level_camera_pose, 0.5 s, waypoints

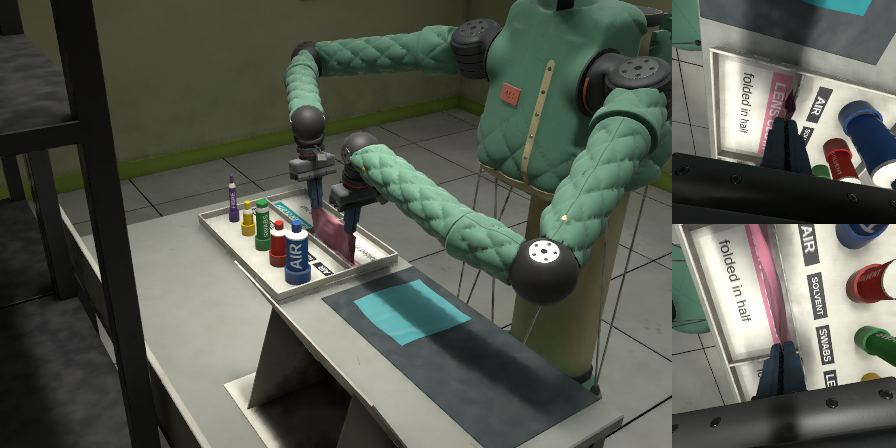R -42 754 1538, 10 98 -14, -84 1 -55, 3. L 41 753 1407, -9 99 14, -83 0 -55, 2. Base. Camera 871, 0 47 88, 100 -1 0
R489688634510598486416501445003 L510688602491599514417500445002 B500500500

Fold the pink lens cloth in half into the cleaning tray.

R489690635510598486416500445003 L510690602491599514417500445004 B500500499
